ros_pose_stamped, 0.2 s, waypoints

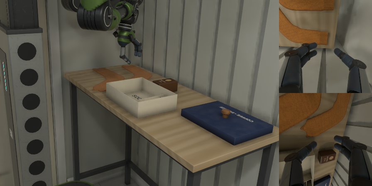R 404 31 140, 44 11 -89, 86 22 45, 45, tips 0 -32 145, 12 30 147, -12 30 147. L 545 335 172, 0 0 -100, 4 100 0, 44, tips 0 32 145, 12 -30 147, -12 -30 147. Base. Camera -376 -1240 497, 51 79 -34, 85 -53 3
right_pose: {position: {x: 0.4035, y: 0.0306, z: 0.1403}, orientation: {x: 0.598, y: 0.767, z: 0.185, w: 0.143}}
right_gripper: {position: 0.0449}
right_thumb: {thumb_x: 0.0000, thumb_y: -0.0316, thumb_z: 0.1451}
right_index: {index_x: 0.0115, index_y: 0.0304, index_z: 0.1465}
right_middle: {middle_x: -0.0115, middle_y: 0.0304, middle_z: 0.1465}
left_pose: {position: {x: 0.5449, y: 0.3354, z: 0.1718}, orientation: {x: -0.019, y: -1.000, z: 0.001, w: 0.001}}
left_gripper: {position: 0.0443}
left_thumb: {thumb_x: 0.0000, thumb_y: 0.0315, thumb_z: 0.1454}
left_index: {index_x: 0.0115, index_y: -0.0299, index_z: 0.1467}
left_middle: {middle_x: -0.0115, middle_y: -0.0299, middle_z: 0.1467}
base: {forward: 0.0000, left: 0.0000, turn_left: 0.000}

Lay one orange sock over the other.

right_pose: {position: {x: 0.4036, y: 0.0312, z: 0.1346}, orientation: {x: 0.590, y: 0.775, z: 0.179, w: 0.136}}
right_gripper: {position: 0.0452}
right_thumb: {thumb_x: 0.0000, thumb_y: -0.0319, thumb_z: 0.1451}
right_index: {index_x: 0.0115, index_y: 0.0302, index_z: 0.1466}
right_middle: {middle_x: -0.0115, middle_y: 0.0302, middle_z: 0.1466}
left_pose: {position: {x: 0.5455, y: 0.3318, z: 0.1641}, orientation: {x: -0.019, y: -1.000, z: 0.000, w: 0.002}}
left_gripper: {position: 0.0445}
left_thumb: {thumb_x: 0.0000, thumb_y: 0.0318, thumb_z: 0.1454}
left_index: {index_x: 0.0115, index_y: -0.0303, index_z: 0.1468}
left_middle: {middle_x: -0.0115, middle_y: -0.0303, middle_z: 0.1468}
base: {forward: 0.0000, left: -0.0001, turn_left: 0.000}
